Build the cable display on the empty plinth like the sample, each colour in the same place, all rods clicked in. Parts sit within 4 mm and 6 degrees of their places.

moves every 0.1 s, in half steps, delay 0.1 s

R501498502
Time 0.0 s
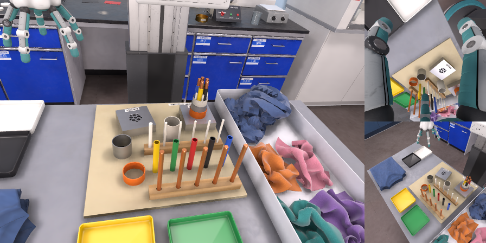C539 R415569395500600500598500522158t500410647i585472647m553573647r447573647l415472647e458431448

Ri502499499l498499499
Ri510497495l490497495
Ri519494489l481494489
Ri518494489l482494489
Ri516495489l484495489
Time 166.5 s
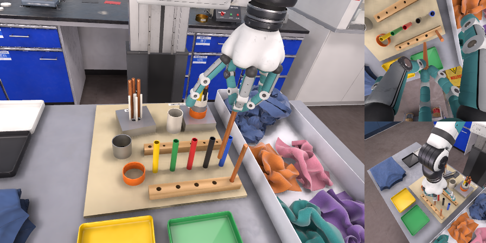C539 R531565342500600500545500410005t500489646i590470645m506509647r494507646l411471645e505446422

R468466527500470500500
R465476533500468500500
R462486536500466500500
R461492539500466500500
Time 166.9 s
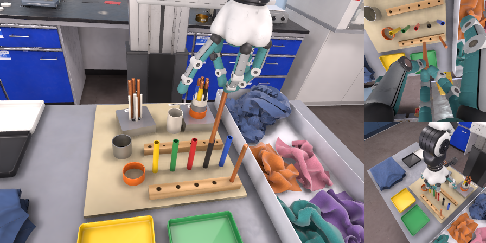C539 R525559348501600500564500423005t500489646i589471645m507509647r494507646l411471645e501439428

R459496540501466502500
R459498540501466502500
R462500541500464500500
R463498538500464500500
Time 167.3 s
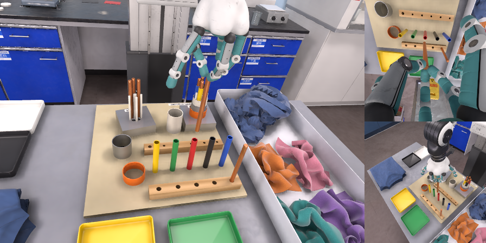C539 R516559356500600500582500443005t500489646i589471645m507509647r494507646l411471645e497434434

R462498536500464500500
R460500537500464500500t500514491m492484489
R460500537500464500500
R459498538500464500500
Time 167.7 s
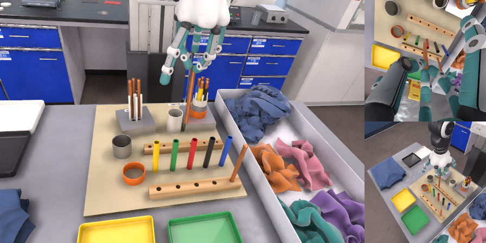C539 R508559364500600500595500468005t500489646i589471645m507509647r495507646l411471645e494430440

R459496540501466502500r506493495
R458494541501466502500
R459496540500466500500
R459498538500468500500
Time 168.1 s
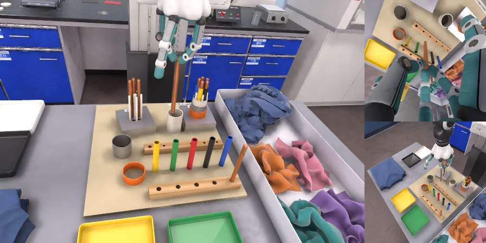C539 R500558372500600500600500494005t500489646i589471645m507509647r495507646l411471645e490427446

R459500538500470500500
R459500540500472500500
R461498539500472500500
R462498536501474502500
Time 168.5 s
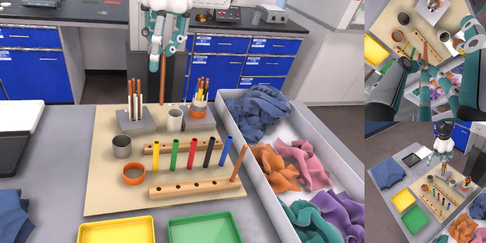C539 R491559380501600499599500517005t500489646i589471645m507509647r495507646l411471645e487424452

R465498537501478502500
R468498534500482500500
R468496531500484500500
R472496529500488500500t500514492m491483488
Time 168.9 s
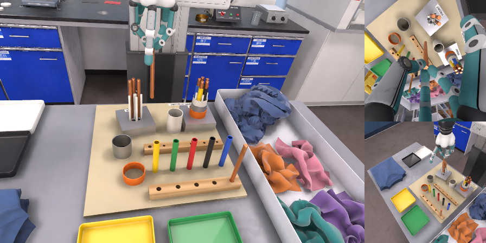C539 R484559387500600499595500532005t500489646i589471645m507509647r495507646l411471645e485423457

R473498527500492500500
R474500524501494502500
R475500521
R478502519500500500500r505494495
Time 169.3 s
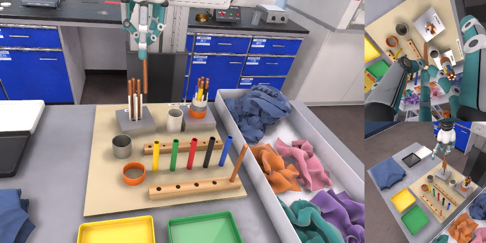C539 R478559393500600500592500538005t500488647i589471645m507508647r495507646l411471645e484421462

R480506519
R484508517
R488510512
R492512506
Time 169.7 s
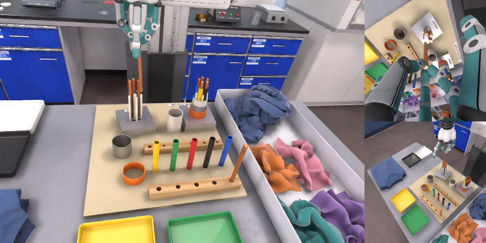C539 R475560396500600500593500538005t500489647i589471645m507508647r495507646l411471645e483421463

R494512505
R495508504
R497504504
R497500504t501515491r505495496
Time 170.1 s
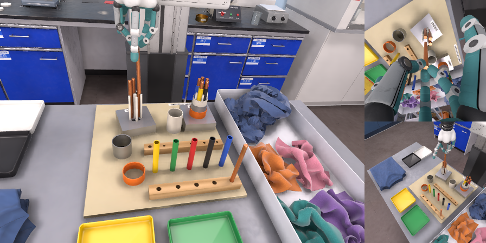C539 R474563397500600500593500538005t500489647i589471645m507508647r495507645l411471645e482422461

hold
hold
R498502501
R500504500501500502500
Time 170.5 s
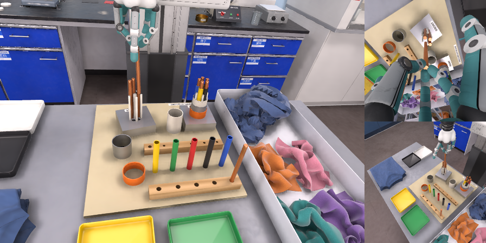C539 R474563397500600500593500538005t500489647i589471645m507508647r495507646l411471645e482422461

R499506498
R499510498501500502500
R500520500501500502500
R503528501502500504500t501514491m490483487r504495497
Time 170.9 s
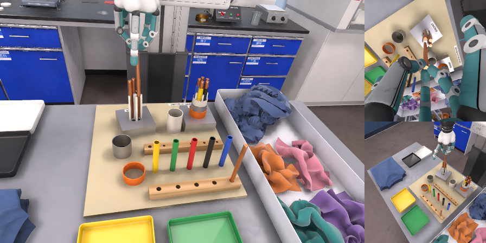C539 R474566397499600501593501538005t500489647i589471645m507508647r495507646l411471645e482422459

R503536501
R502544499501500502500
R500550500
R499552503
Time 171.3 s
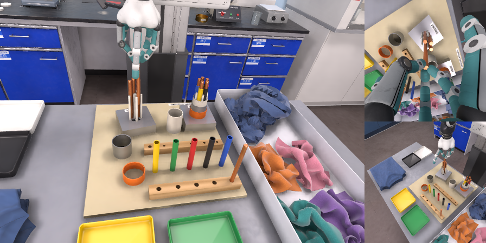C539 R474575397497600502593502538005t500489646i589471645m507508647r494507646l411471645e482425450

R500546504
R500536504
R500526504
R500518504
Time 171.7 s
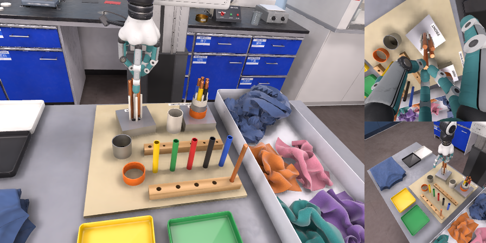C539 R474584397497600502593502538005t500489646i589471645m507508647r494507646l411471645e481430441

R499512503t501514492m490482487
R499508503t501514492
R499506503t501514492
R499504503t501515491
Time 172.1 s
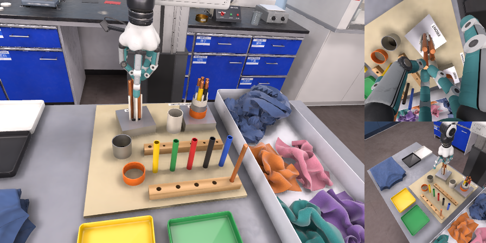C539 R475587397497600502593502538005t500488647i589471645m507508647r495507646l411471645e481432437

Rt501515491
Rt501515491r504495497
Rt501515491
Rt501515491
R498500501t501515491
R497502499t501515491
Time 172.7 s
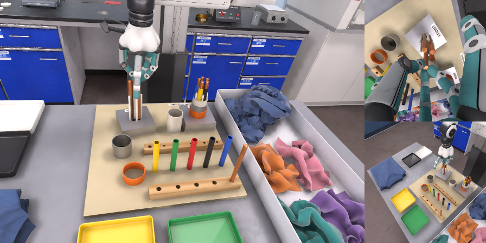C539 R475588397497600502593502538005t500488647i589471645m507508647r494507646l411471645e481432437

R496502497t501515491
Rt501515491
Rt501515491m490482486
Rt501515491
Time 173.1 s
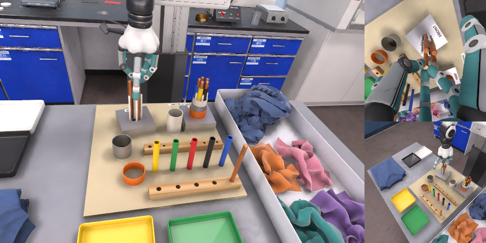C539 R474589396497600502593502538005t500488647i589471645m507508647r494507646l411471645e480433436

Rt501515491
Rt501515491
R501496502t501515491
R500494500t501515491
Rt501515491r503496497
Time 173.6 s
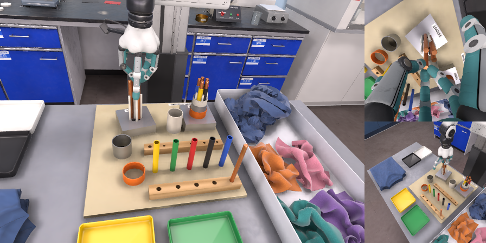C539 R475588396497600502593502538005t500488647i589471645m507508646r494507646l411471645e480433436

Rt501515491
Rt501515491
Rt501515491
Rt501515491
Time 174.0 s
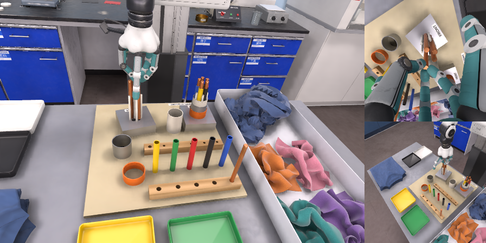C539 R474588396497600502593502538005t500488647i589471645m507508646r494507646l411471645e480432436

Rt501515491
Rt501515491
Rt501515491
R496500502t501515491
R496502502t501515491
R498502501t501515491
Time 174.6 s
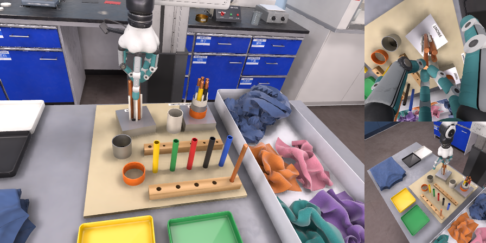C539 R474588396497600502593502538005t500488647i589471645m507508646r494507646l411471645e480432436

R501502502500504500500t501515491
R499502503500508500500t501515491
R497502504500514500500t501515491
R497502504500518500500t501515491
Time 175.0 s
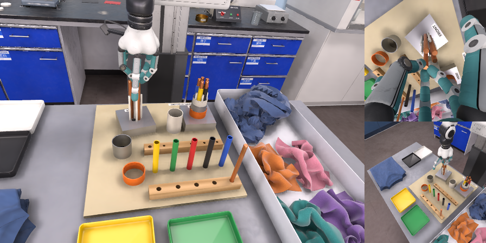C539 R474589396497600502594502534005t500488647i589471645m507508646r494507646l411471645e480433435

R500502504500518500500t502515491
R500504504500516500500t502515491
R499504503t502515491
R498504501t502515491
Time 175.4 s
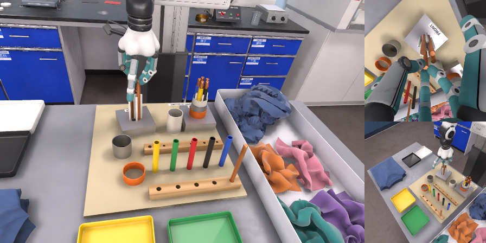C539 R474591397497600503598502522005t500488647i589471645m507508646r494507646l411471645e480434434

Rt502515491
R499502503t502515491
Rt502515491
Rt502515491
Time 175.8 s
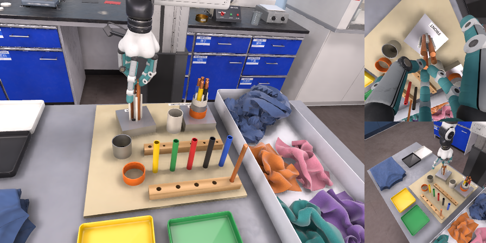C539 R474592396497600503598502522005t500488647i589471645m507508646r494507646l411471645e480434433

Rt502515491
Rt502515491
Rt502515491
R499500503t502515491r503497498
Rt502515491
R499500503t502515491
R497502504t502515491
R497502504t502515491m489482486
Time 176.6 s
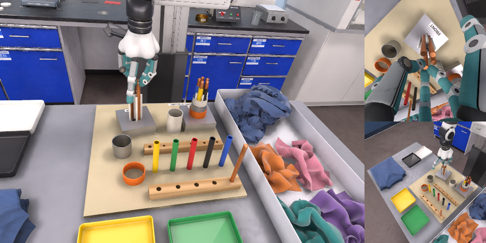C539 R474592396497600503598502522005t500488647i589471645m507508646r494507646l411471645e480435432

R499502503t502515491
R501502502t502515491
R499502503t502515491
R498504501t502514492
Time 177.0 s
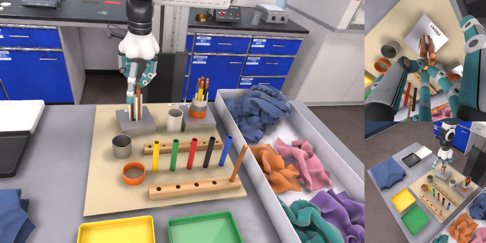C539 R474593397497600503598502522005t500489647i589471645m507508646r494507646l411471645e480435432

R499506503t502514491m490481486
R499506503t502514491
R498498501t502514491m490482486
Rt502514492
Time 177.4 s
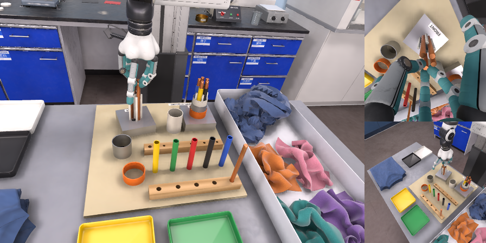C539 R474593397497600503598502522005t500489646i589471645m507508646r494507646l411471645e480435431

Rt502515492m490481486
Rt502514492m490482486
Rt502515491m490481486
Rt502514491
Rt502515491
Rt502514491
R498498501t502514491
Rt502514491
R500498500t502515491
Rt502515491
R498496501t502514492
Rt502514492
Rt502515491
Rt502515491
Rt502515491
R501496502t502515491
Rt502515491
Rt502515491
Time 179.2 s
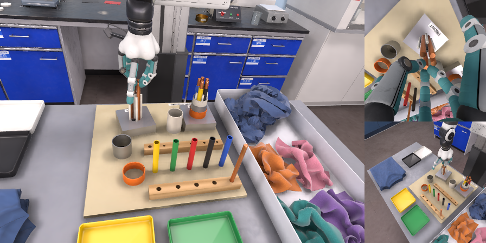C539 R474593397497600503598502522005t500488647i589471645m507508646r494507646l411471645e480435432

R501494502t502515491
Rt502515491
R499498503t502515491
Rt502515491r502497498
Rt502515491
Rt502515491
Rt502515491
Rt502515491
Rt501512493m491485489r502498499
R501498502t500505497m496494496r501499499
Rt500499500m501500500r500501500
Rm501501500
Rr499501500
Rt500500499m500501499r499501500
Rt500499499i502499499m501501499r498502500l498500499
Rm501501500
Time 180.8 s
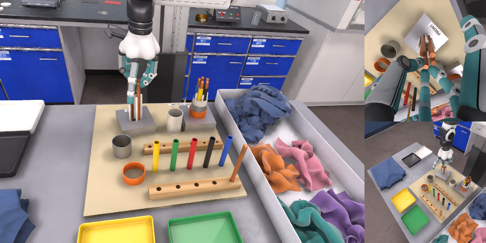C539 R475592397497600503598502522009t500486647i589471645m508510647r493508646l411471645e480435432

hold
R499494503
R499488503
R499480503
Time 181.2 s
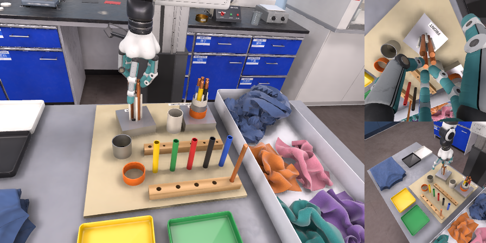C539 R475592397497600503598502522012t500485647i590471644m509511647r492510646l409471644e480435432

R499476503t500501500i510497494r500501500l490496494
R499482503i513496492l487495492
Ri517495489m499501500l487496492
R498498501i512496491r500501500l489496492
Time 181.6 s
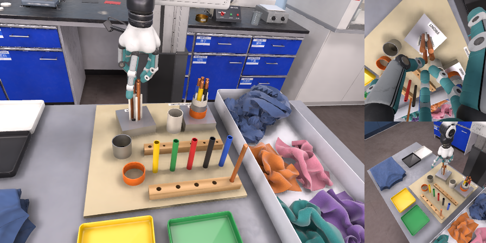C539 R475588397497600503598502522012t500486647i600468639m509511647r492510646l399467639e480432436

R498498501i509497493l491497493
Rt500499500m501501500r499502500l493498494
R500494500t500496500m503503500r497504500
R502490499i502499499
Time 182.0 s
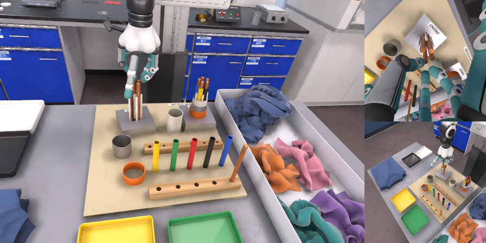C539 R475588397497600503598502522013t500485647i611464630m508512646r492512646l388464630e480432436

R505484497500502500500l498499498
R512480492500504500500
R520482486500508500500
R529488481499510498500l499500499
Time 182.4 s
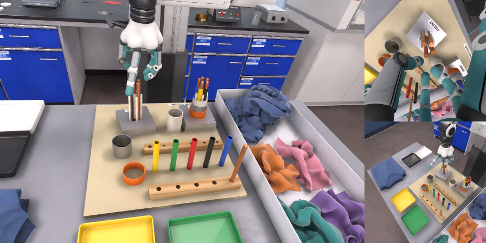C539 R477585395497600503598502520020t500482647i613463629m511514647r489515646l388463630e482431438

R537492475497516499500
R541494469498520501500
R543498465500524500500
R544500467499526498500l498499498
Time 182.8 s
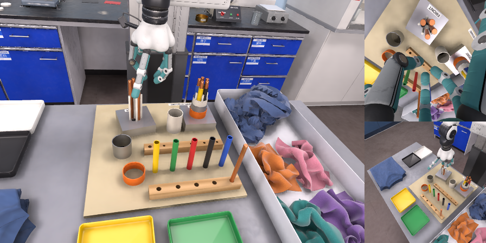C539 R485583389497600502600503507020t500482647i613463629m511515647r489515646l389464631e485431438

R544498467499528498500
R545496469499530498500
R545496469499532498500
R545496469497532499500
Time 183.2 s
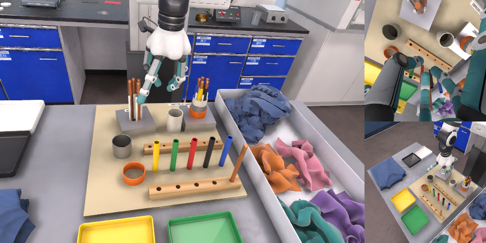C539 R495583381498600503599502485020t500482647i613463629m511515647r489515646l387463629e490434434

R545500469498534501500
R544500467499536498500
R543500465499536498500
R541500466499536498500
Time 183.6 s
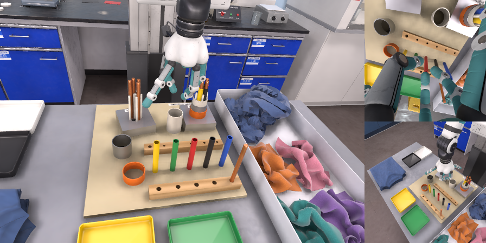C539 R506583374499600502591502459020t500482647i613463629m511515647r489515646l387463629e495437431

R541502466497536499500
R541502466497536499500
R541502466499536498500
R542500464499536498500
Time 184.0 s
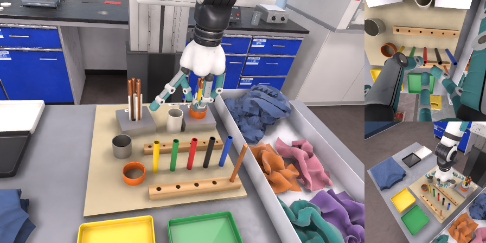C539 R515584366499600501577502436020t500482647i613463629m511515647r489515646l387463629e499440427

R543498465498536501500
R541496466497534499500
R542496468499532498500
R543496470499530498500
